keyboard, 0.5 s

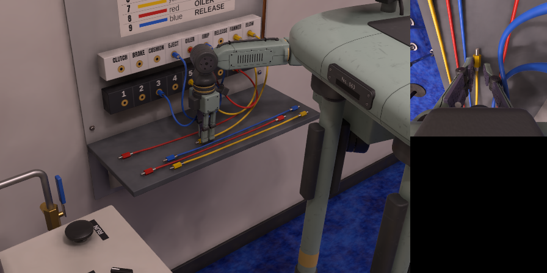R -7 810 1320, 0 100 0, -58 0 81, 19. Base. Camera 1637, 0 53 85, 100 1 0

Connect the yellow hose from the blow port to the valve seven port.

> a1 f6 w3 k2 j4
